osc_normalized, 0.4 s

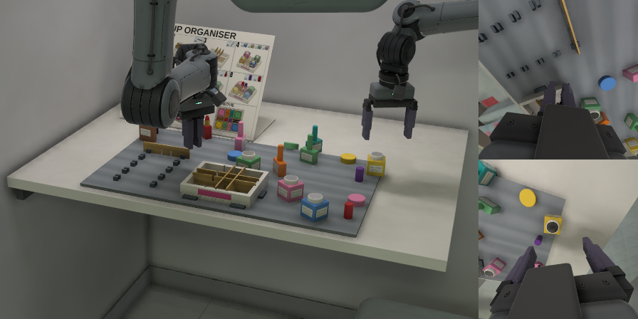R 258 -296 125, 0 0 -100, 0 -100 0, 94. L 331 167 86, 0 0 -100, 47 -88 0, 14. Base. Camera -1319 312 767, 90 -14 -40, -14 -99 3

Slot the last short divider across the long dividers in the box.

[0.000, 0.000, 0.000, 0.000, 0.000, 0.000, -1.00, 0.258, 0.081, -0.004, 0.006, -0.001, 0.432, 0.69, 0.000, 0.000, 0.000]
